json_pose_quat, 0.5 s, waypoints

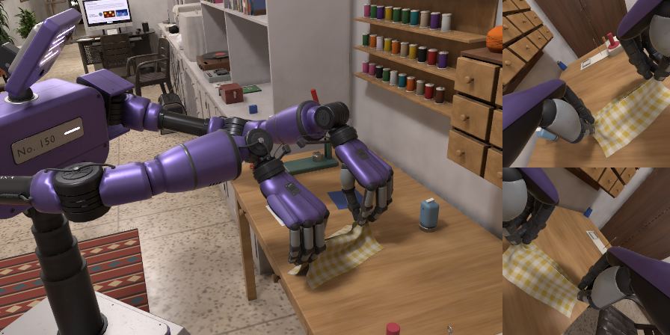R 974 153 95, -1 -1 -100, 97 -26 0, 0, tips 27 66 218, 37 91 220, 7 91 218, -22 88 213, -48 91 191. L 1063 386 96, 1 -1 -100, -91 41 -1, 0, tips 25 -65 218, 36 -89 220, 8 -89 218, -22 -88 213, -48 -92 191. Camera 1422 -812 860, -48 77 -42, 86 50 -9
{"right": {"position": [0.974, 0.153, 0.095], "rotation": [0.004, 0.793, 0.609, -0.007], "gripper": 0.000, "thumb": [0.027, 0.066, 0.218], "index": [0.037, 0.091, 0.220], "middle": [0.007, 0.091, 0.218], "ring": [-0.022, 0.088, 0.213], "little": [-0.048, 0.091, 0.191]}, "left": {"position": [1.063, 0.386, 0.096], "rotation": [0.001, -0.542, 0.840, -0.005], "gripper": 0.000, "thumb": [0.025, -0.065, 0.218], "index": [0.036, -0.089, 0.220], "middle": [0.008, -0.089, 0.218], "ring": [-0.022, -0.088, 0.213], "little": [-0.048, -0.092, 0.191]}}

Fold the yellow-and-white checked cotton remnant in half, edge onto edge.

{"right": {"position": [0.974, 0.153, 0.135], "rotation": [0.006, 0.793, 0.609, -0.006], "thumb": [0.029, 0.096, 0.207], "index": [0.035, 0.074, 0.213], "middle": [0.008, 0.086, 0.216], "little": [-0.048, 0.092, 0.191]}, "left": {"position": [1.065, 0.382, 0.131], "thumb": [0.029, -0.093, 0.207], "index": [0.035, -0.072, 0.213], "middle": [0.007, -0.084, 0.216], "ring": [-0.022, -0.089, 0.213]}}
